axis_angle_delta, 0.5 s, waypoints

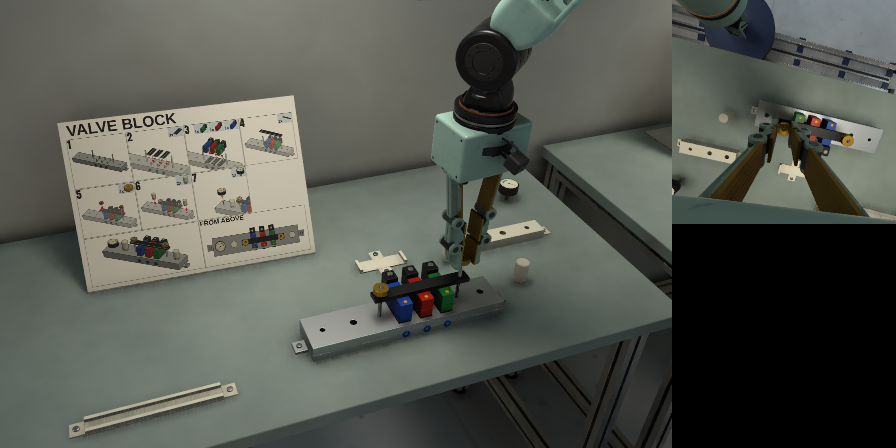R 417 -431 132, 1 0 -100, 100 10 1, 23. Camera 928 338 823, -28 -76 -58, -94 34 1

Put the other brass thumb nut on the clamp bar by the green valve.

position: 0.0 0.0 -0.3; rotation: -0.83 0.45 -0.34 0.2; gripper: 0.0
